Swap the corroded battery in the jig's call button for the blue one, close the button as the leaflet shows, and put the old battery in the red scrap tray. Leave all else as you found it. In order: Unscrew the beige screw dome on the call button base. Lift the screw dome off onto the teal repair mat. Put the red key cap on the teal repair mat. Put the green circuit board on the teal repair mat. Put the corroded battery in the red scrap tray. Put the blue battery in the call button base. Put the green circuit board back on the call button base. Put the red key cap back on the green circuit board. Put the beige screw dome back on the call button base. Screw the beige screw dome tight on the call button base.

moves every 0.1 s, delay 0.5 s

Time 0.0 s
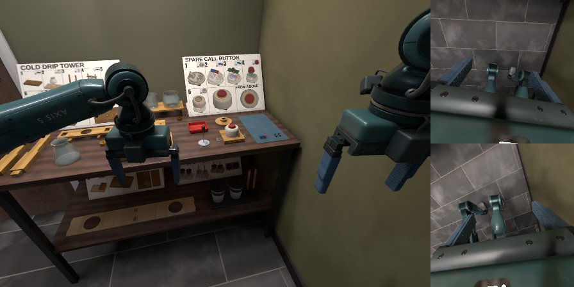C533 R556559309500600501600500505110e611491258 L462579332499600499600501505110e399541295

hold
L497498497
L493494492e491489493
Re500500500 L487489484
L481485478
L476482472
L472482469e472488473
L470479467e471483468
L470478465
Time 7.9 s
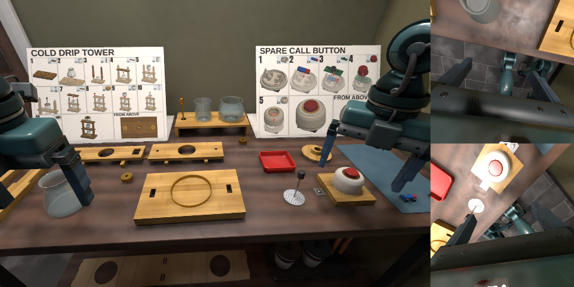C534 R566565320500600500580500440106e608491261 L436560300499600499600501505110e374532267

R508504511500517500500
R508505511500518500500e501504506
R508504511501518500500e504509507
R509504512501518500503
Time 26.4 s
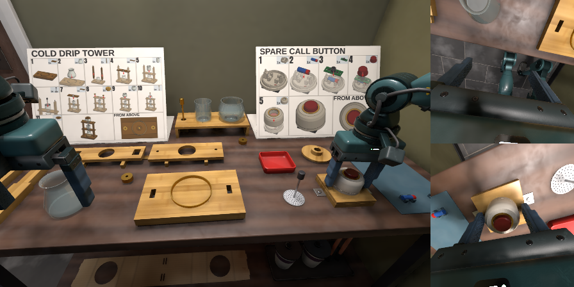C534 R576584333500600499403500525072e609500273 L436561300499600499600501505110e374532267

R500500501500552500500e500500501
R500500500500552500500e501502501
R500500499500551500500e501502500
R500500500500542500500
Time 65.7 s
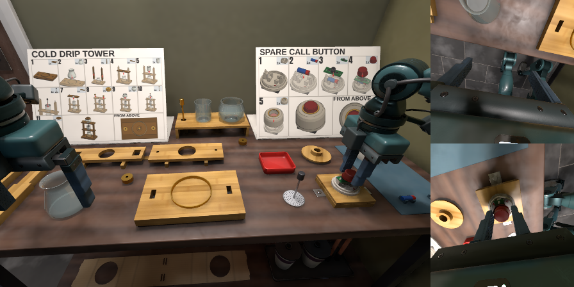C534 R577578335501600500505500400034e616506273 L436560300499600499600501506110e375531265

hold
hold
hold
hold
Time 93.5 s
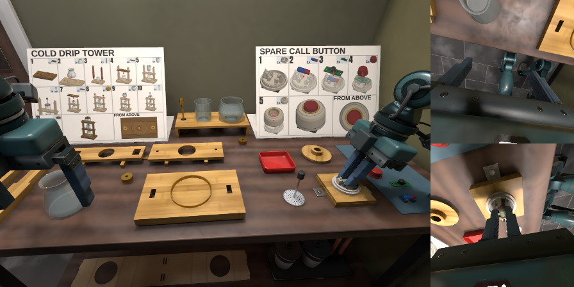C534 R575582333475597499505500400015e621515268 L436561300499600499600501505110e374532267

R500500499500500503500
R500499500500500504500
R500499501500500505500
R500500501500500506500
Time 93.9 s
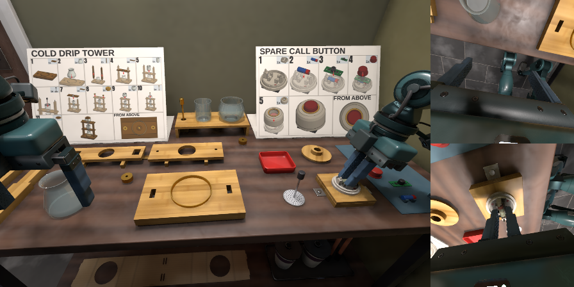C534 R575582333475597499505500400015e621515268 L436561300499600499600501505110e374532267

R501500500499500506500
R501500500499500506500
R500499500500500506500
R500500500500500505500
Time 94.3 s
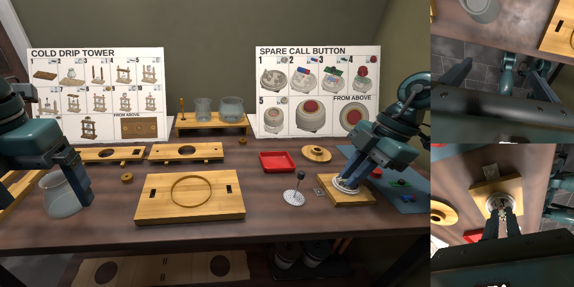C534 R575582333471596499505501400015e622517266 L436561300499600499600501505110e374532267

R500500500500500503500
R499500500
R499500500500500501500
hold
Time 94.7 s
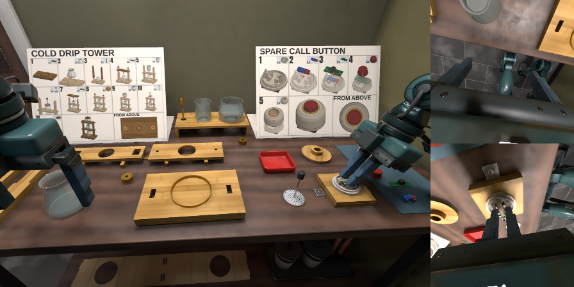C534 R575582333462593498505500400015e624520265 L436561300499600499600501505110e374532267

hold
hold
hold
hold
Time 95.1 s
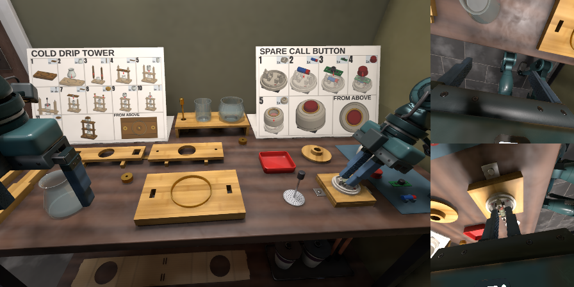C534 R575581333459591498505500400015e624520265 L436561300499600499600501505110e374532267

hold
hold
hold
hold
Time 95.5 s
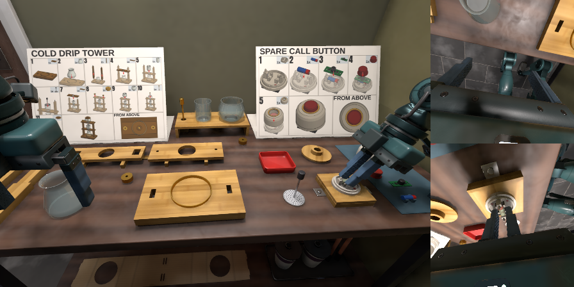C534 R575582333458591498505500400015e625521265 L436561300499600499600501505110e374532267

hold
hold
hold
hold
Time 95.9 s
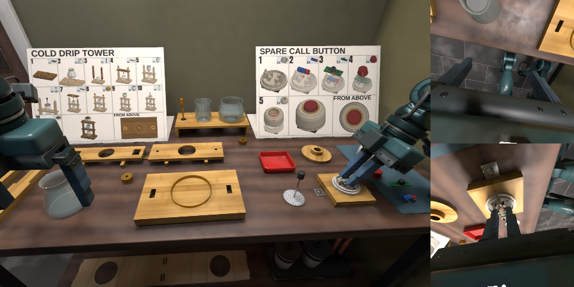C534 R575582333458591498505500400015e625521265 L436561300499600499600501505110e374532267

hold
hold
hold
hold
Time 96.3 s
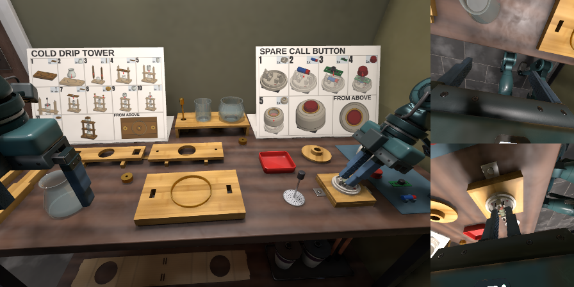C534 R575582333458591498505500400015e625520265 L436561300499600499600501505110e374532267

hold
hold
hold
hold
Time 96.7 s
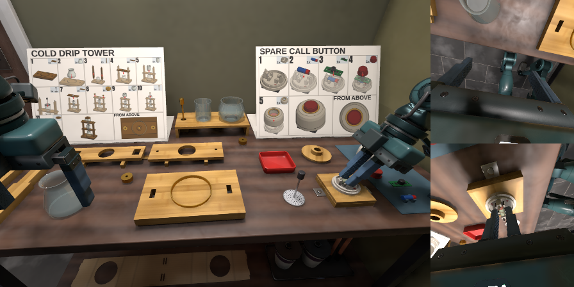C534 R575582333458591498505500400015e625520265 L436561300499600499600501505110e374532267

hold
hold
hold
hold
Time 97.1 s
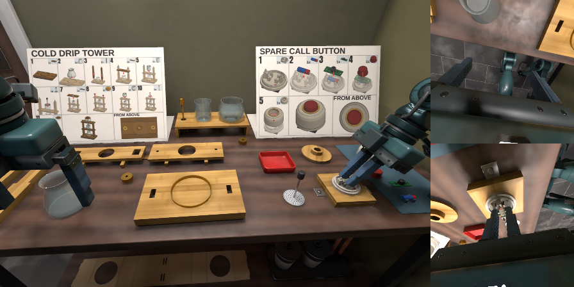C534 R575582333458591498505500400015e625520265 L436561300499600499600501505110e374532267

hold
hold
hold
hold
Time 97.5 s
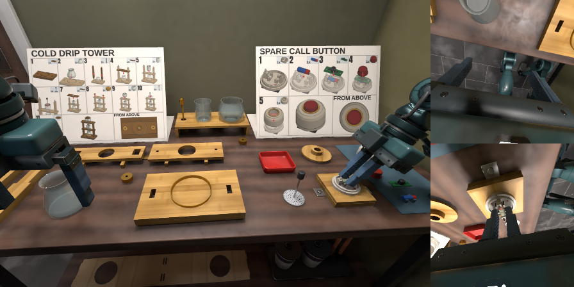C534 R575582333458591498505500400015e625520265 L436561300499600499600501505110e374532267

hold
hold
hold
hold
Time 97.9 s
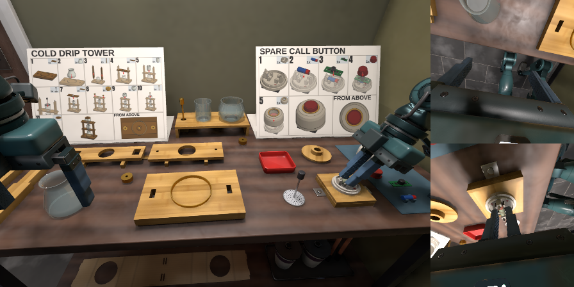C534 R575582333458591498505500400015e625520265 L436561300499600499600501505110e374532267

hold
hold
hold
hold
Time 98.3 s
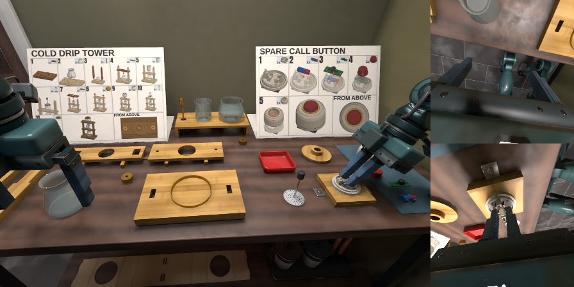C534 R575582333458591498505500400015e625520265 L436561300499600499600501505110e374532267

hold
hold
hold
hold
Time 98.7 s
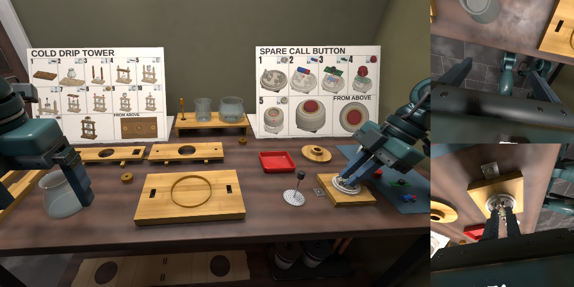C534 R575582333458591498505500400015e625520265 L436561300499600499600501505110e374532267

hold
hold
hold
hold
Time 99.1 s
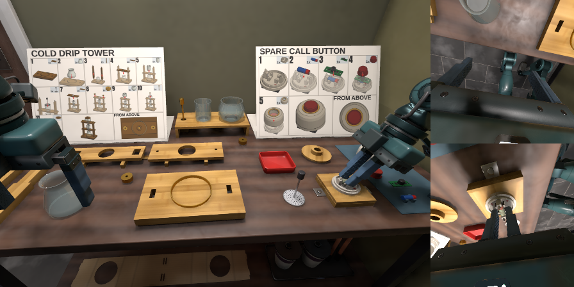C534 R575582333458591498505500400015e625520265 L436561300499600499600501505110e374532267

hold
hold
hold
hold
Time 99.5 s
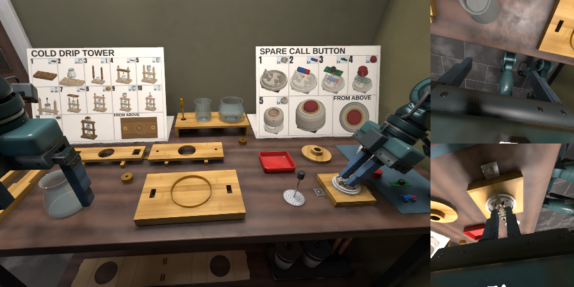C534 R575582333458591498505500400015e625520265 L436561300499600499600501505110e374532267

hold
hold
hold
hold
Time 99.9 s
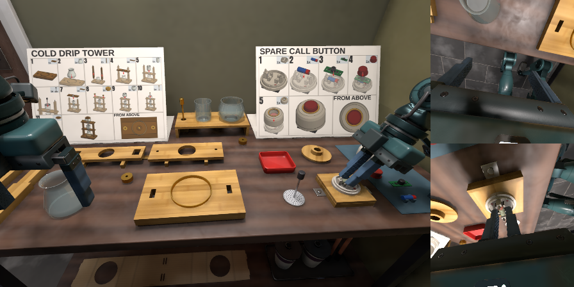C534 R575582333458591498505500400015e625520265 L436561300499600499600501505110e374532267

hold
R501500500
R501501500
R501502500
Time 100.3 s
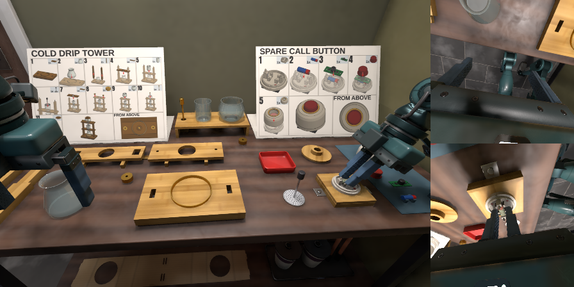C534 R575582333458591498505500400015e625520265 L436561300499600499600501505110e374532267

hold
R501502500
hold
hold
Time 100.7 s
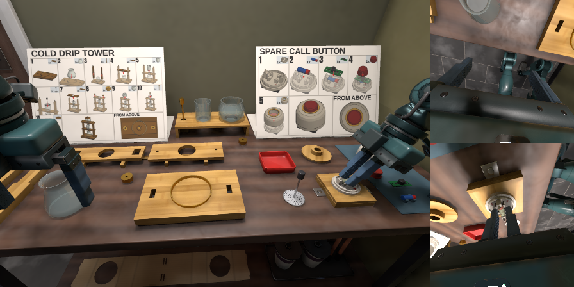C534 R575582333458591498505500400015e625521265 L436561300499600499600501505110e374532267

hold
hold
hold
hold
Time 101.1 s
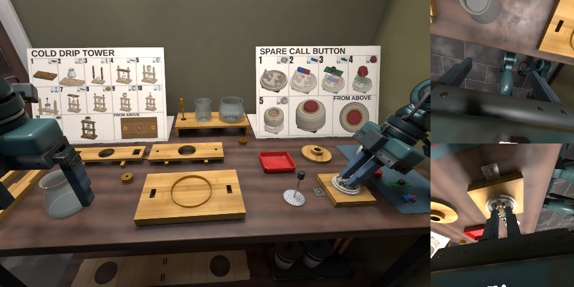C534 R575582333458591498505500400015e625521265 L436561300499600499600501505110e374532267

hold
hold
hold
hold
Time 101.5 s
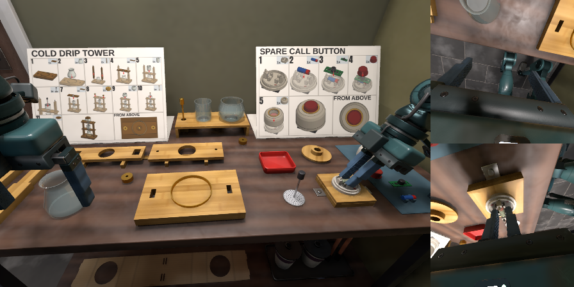C534 R575582333458591498505500400015e625521265 L436561300499600499600501505110e374532267

hold
hold
hold
hold
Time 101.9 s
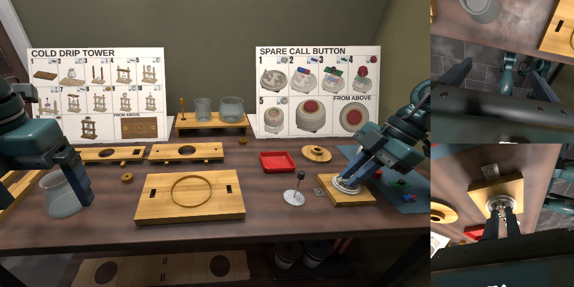C534 R575582333458591498505500400015e625521265 L436561300499600499600501505110e374532267

hold
hold
hold
hold
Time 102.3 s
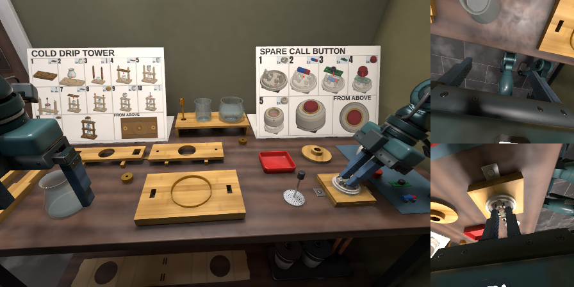C534 R575582333458591498505500400015e625521265 L436561300499600499600501505110e374532267

hold
hold
hold
hold
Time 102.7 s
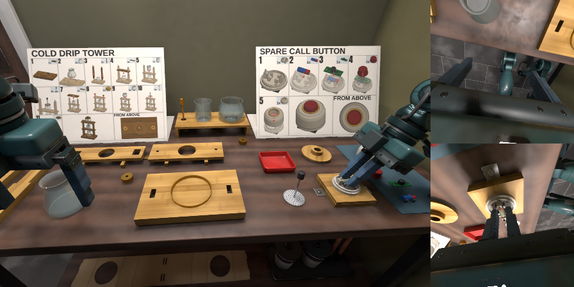C534 R575582333458591498505501400015e625521265 L436561300499600499600501505110e374532267

hold
hold
hold
hold
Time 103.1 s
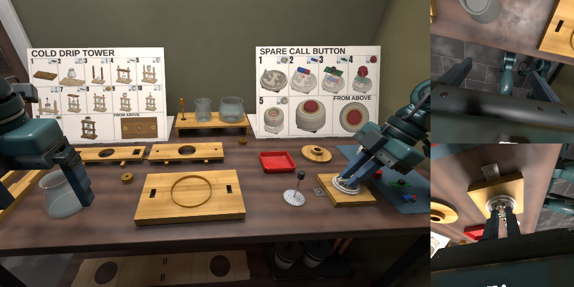C534 R575582333458591498505501400015e625521265 L436561300499600499600501505110e374532267

hold
hold
hold
hold
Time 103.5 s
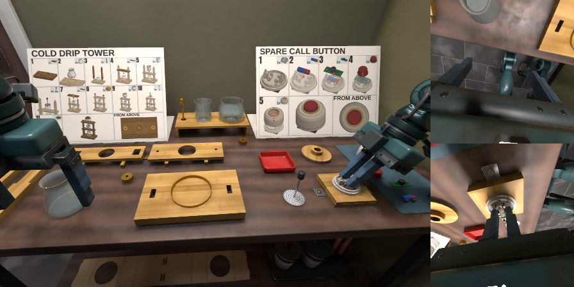C534 R575582333458591498505501400015e625521265 L436561300499600499600501505110e374532267

hold
hold
hold
hold
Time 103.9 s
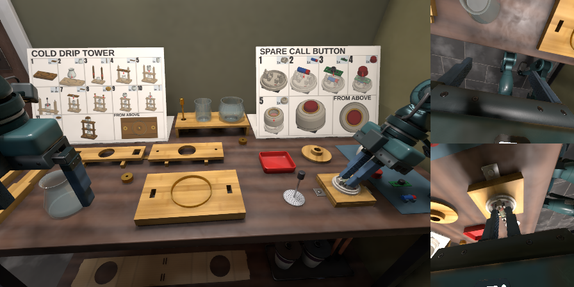C534 R575582333458591498505501400015e625521265 L436561300499600499600501505110e374532267

hold
hold
hold
hold
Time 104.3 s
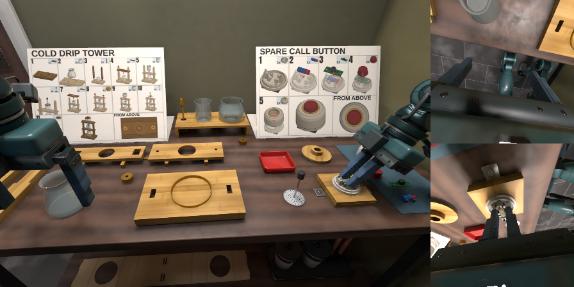C534 R575582333458591498505501400015e625521265 L436561300499600499600501505110e374532267

hold
hold
hold
hold
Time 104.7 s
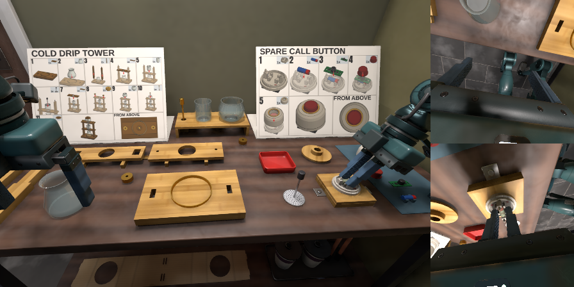C534 R575582333458591498505501400015e625521265 L436561300499600499600501505110e374532267

hold
hold
hold
hold
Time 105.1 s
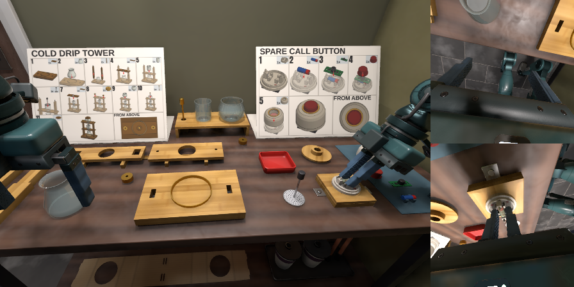C534 R575582333458591498505501400015e625521265 L436561300499600499600501505110e374532267

hold
hold
hold
hold
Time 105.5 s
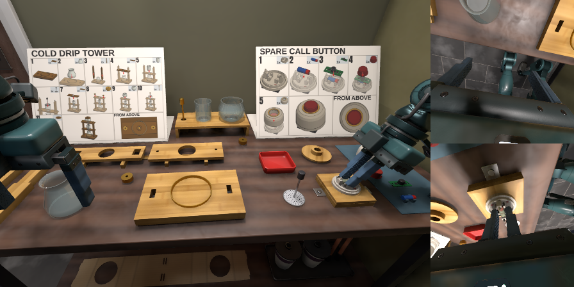C534 R575582333458591498505501400015e625521265 L436561300499600499600501505110e374532267

hold
R500500500
R500500500500500499495
R500499500
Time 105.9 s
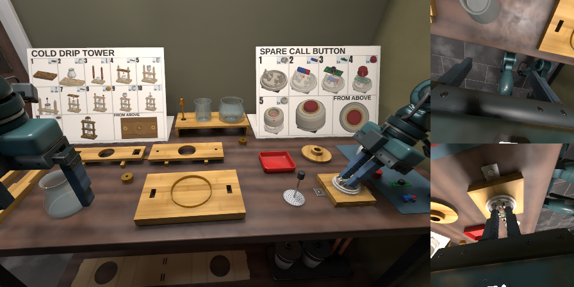C534 R575582333458591498505501400015e625521265 L436561300499600499600501505110e374532267

R500499500500500500497
hold
R500500500500500500497
hold
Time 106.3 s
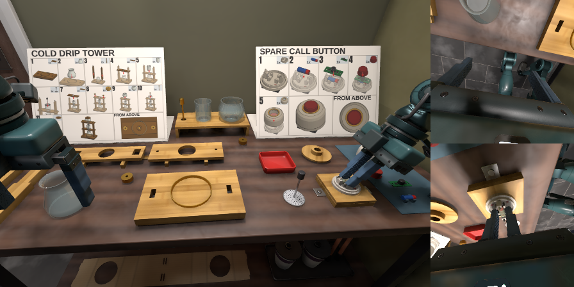C534 R575582333458591498505500400014e625521265 L436561300499600499600501505110e374532267

hold
hold
R500499500
hold
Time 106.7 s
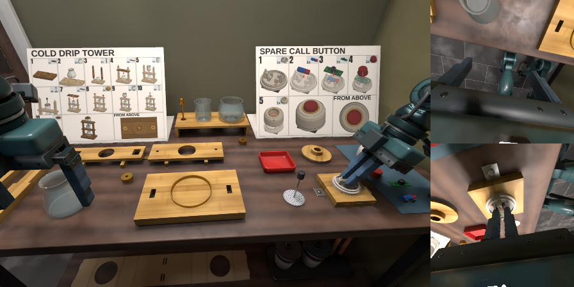C534 R575582333458591498505500400009e625520265 L436560300499600499600501505110e374532267

R500498500
R500497500
R500497500
R500498500
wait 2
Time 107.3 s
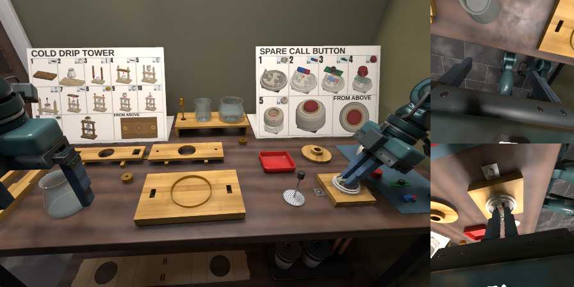C534 R575582333459591498505500400009e624520265 L436561300499600499600501505110e374532267

hold
hold
R500501500
R500502500
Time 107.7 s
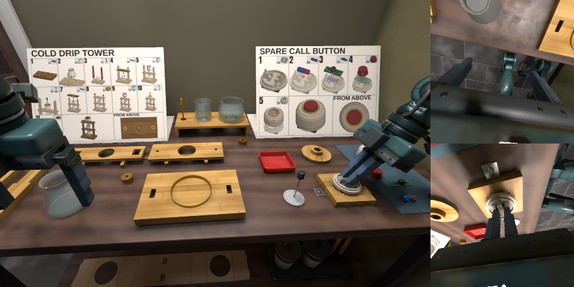C534 R575581333458591498505500400009e624520265 L436561300499600499600501505110e374532267

R500503500
R500503500
hold
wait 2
L508500502502503499500
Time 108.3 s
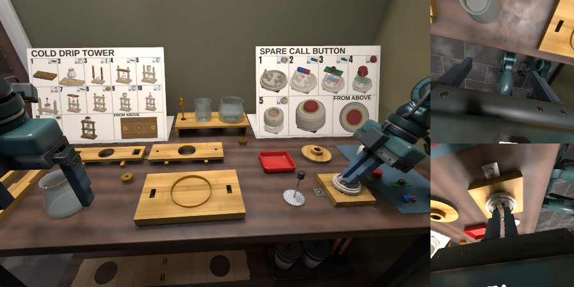C534 R575581333458591498505501400009e624520265 L436561300499600499600501505110e374532267

L518500504503506498497
L529500506505509497500
L536500508507511495497
L540500508508513495500
L541500508508513495500
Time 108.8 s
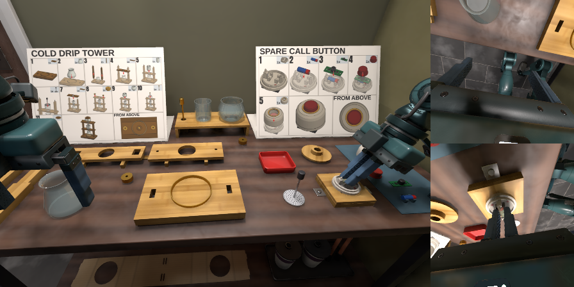C534 R575582333459591498505500400009e624520265 L436561300499600500600501504110e374532267

L541500508508513495500e518495521
L541500509508513494496
L541500509508512494500
L542500509508513494497
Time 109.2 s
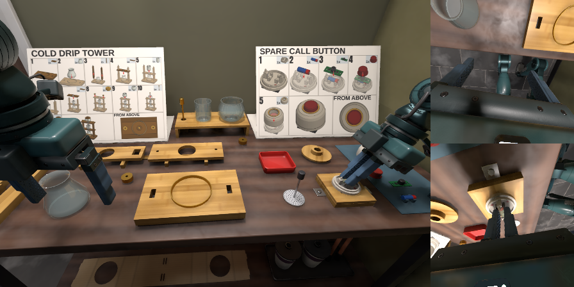C534 R575582333459591498505500400009e624520265 L449561303505600508599495490105e380531276

L542501508508513495500
L541501507508513495500
L541501507508512495500
L541500507508513494496e522500515
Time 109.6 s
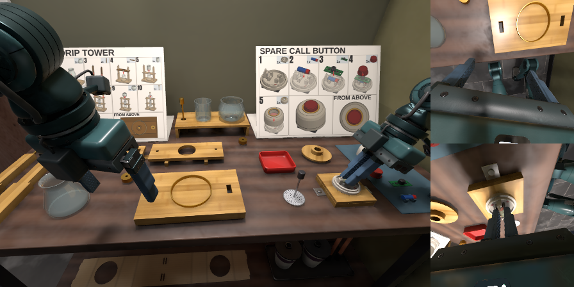C534 R575582333459591498505500400009e624520265 L466560307515597517595491471101e388530285

L541500508508513494500
L540500508508513495500
L542500508508513495500
L542499507508512495496
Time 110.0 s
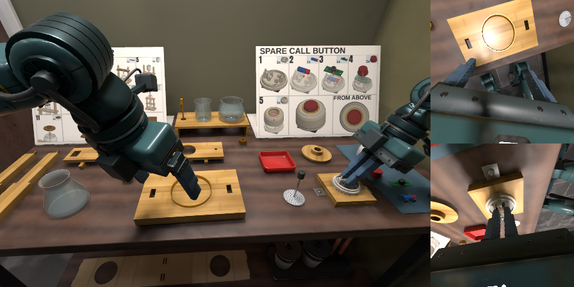C534 R575582333459591498505500400009e624520265 L484561310526594524587489452098e399530294

L540499507508511495500
L540499507507511495500
L539500507506510496500
L538500507505508497495
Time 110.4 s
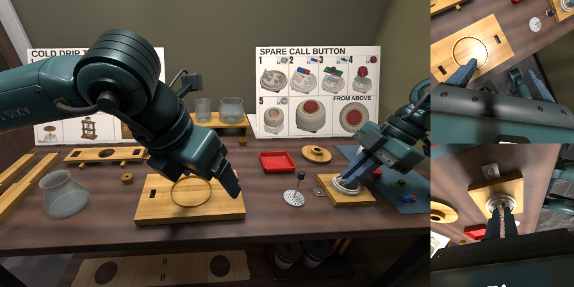C534 R575582333459591498505500400009e625520265 L502561313538588528575489435094e409532300

L539500508504507497500
L541501508504507497500
L541501508505506497500
L541500507505506496496
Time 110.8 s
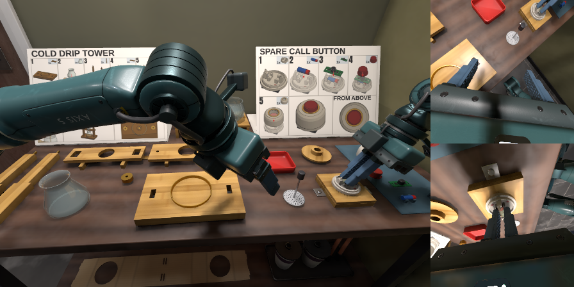C534 R575582333459591498505500400009e624520265 L519561316548582530563492422090e421533305

L540500507504507496500
L540501507504507497500
L540501507505507497500
L540502507504507497497
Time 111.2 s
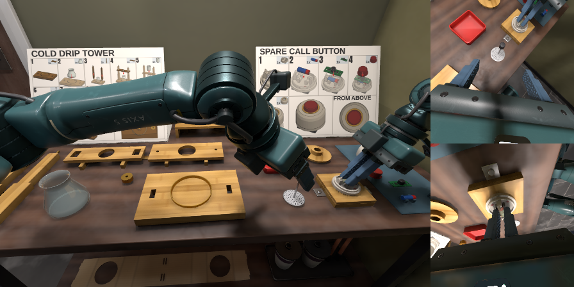C534 R575582333459591498505500400009e624520265 L536561320555578530554495416085e434534307

L534510510503505498507
L526519513502502499500
L520527516501501499500
L517529517
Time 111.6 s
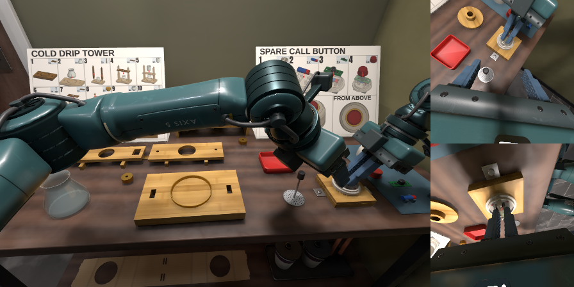C534 R575582333459591498505500400009e624520265 L553562323561574529545498411081e448536308

L514526514
L510518509
L505510505
hold
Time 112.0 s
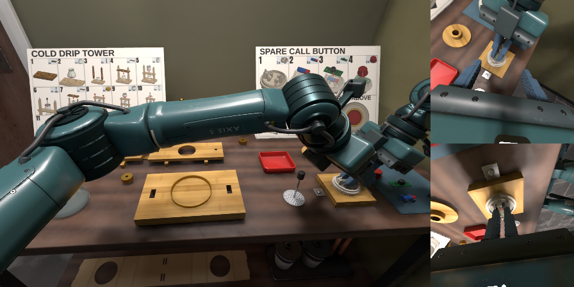C534 R575582333459591498505500400009e624520265 L567567327564572528539500408078e458540306

hold
hold
L501501500
L503503501
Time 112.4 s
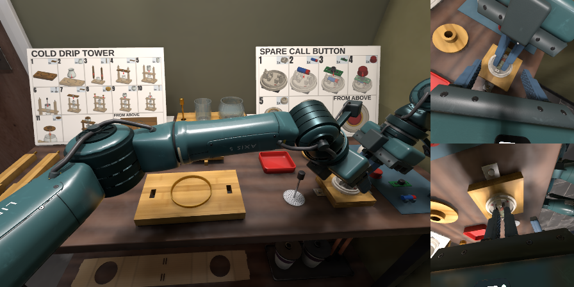C534 R575582333459591498505500400009e624520265 L572577332565571527539500408078e463545305

L504506501
L505507501
L505507502
L506507502
L506507502
